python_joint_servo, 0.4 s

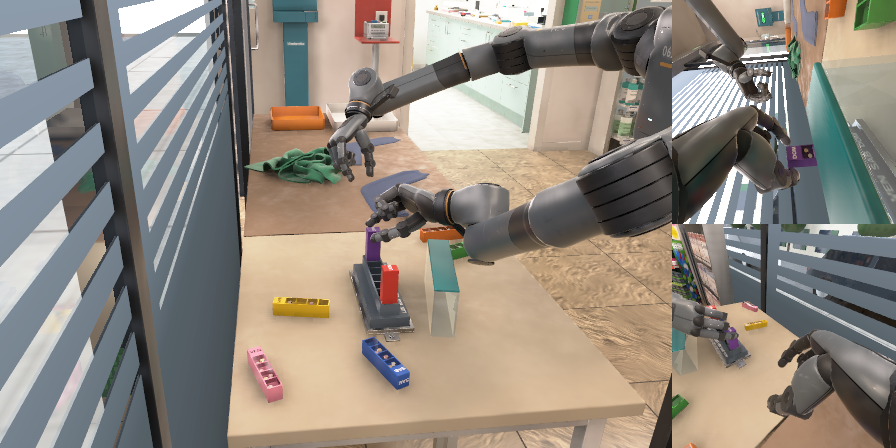R joints 52 70 -73 56 -31 62 125, 605 -338 152, -27 39 -88, 82 57 1, 28, tips 17 16 123, 26 76 125, 6 44 75, -13 40 67. L joints 66 29 -102 88 -35 -46 65, 586 -127 115, 87 1 -50, -16 95 -26, 22, tips 17 -19 124, 26 -72 125, 6 -43 73, -13 -41 63. Torso joints 696. Base. Camera 693 850 552, -3 -91 -40, -100 3 1
right.servo_j([0.914, 1.230, -1.282, 0.974, -0.542, 1.083, 2.185])
right.gripper.move(0.028)
right.move_thumb(0.017, 0.016, 0.123)
right.move_index(0.026, 0.076, 0.125)
right.move_middle(0.006, 0.044, 0.075)
right.move_ring(-0.013, 0.040, 0.067)
left.servo_j([1.157, 0.500, -1.777, 1.544, -0.605, -0.805, 1.126])
left.gripper.move(0.022)
left.move_thumb(0.017, -0.019, 0.124)
left.move_index(0.026, -0.072, 0.125)
left.move_middle(0.006, -0.043, 0.073)
left.move_ring(-0.013, -0.041, 0.063)
torso.move(0.696)
base.move(0.000, 0.000, 0.000)

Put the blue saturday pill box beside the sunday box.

right.servo_j([0.913, 1.231, -1.282, 0.975, -0.542, 1.083, 2.185])
right.move_thumb(0.017, 0.015, 0.123)
right.move_ring(-0.013, 0.040, 0.066)
left.servo_j([1.162, 0.507, -1.774, 1.558, -0.595, -0.809, 1.116])
left.gripper.move(0.023)
left.move_index(0.026, -0.073, 0.125)
left.move_middle(0.006, -0.044, 0.074)
left.move_ring(-0.013, -0.041, 0.065)
